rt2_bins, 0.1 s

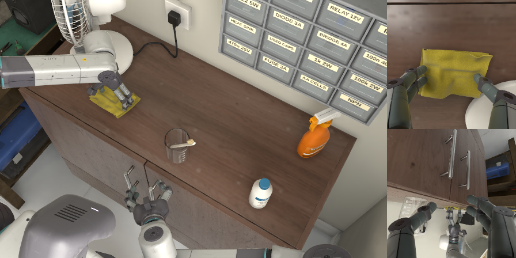R 406 111 826, 57 59 -57, -77 63 -13, 55, tips 0 -37 145, 12 36 146, -12 36 147. L 603 380 818, -1 -1 -100, 5 100 -1, 86, tips 0 50 146, 12 -53 147, -12 -54 146. Camera 118 -215 1950, 41 25 -88, 53 -85 1

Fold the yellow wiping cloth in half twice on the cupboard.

0 128 128 128 128 128 128 142 128 128 128 128 128 128 128 128 128 128 127 128 128 127 128 54 128 130 128 128 126 128 128 126 128
